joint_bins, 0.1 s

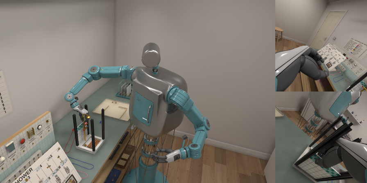R joints 86 52 -115 68 139 -76 -122, 417 -334 180, -1 6 -100, -50 86 6, 9, tips 15 35 125, 21 59 125, 4 59 125. L joints -41 12 43 126 108 -57 5, 268 315 281, 36 -89 -26, -93 -38 0, 31, tips 15 -23 125, 21 -70 125, 4 -70 125. Torso joints 421. Base. Camera 926 907 1125, -57 -69 -46, -79 61 6

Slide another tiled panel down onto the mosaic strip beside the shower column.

130 130 128 130 127 127 129 24 128 128 128 128 128 128 128 128 128 128 128 128 128 128 128 128 83 128 128 128 128 128 128 128 128 128 128 128 128 128
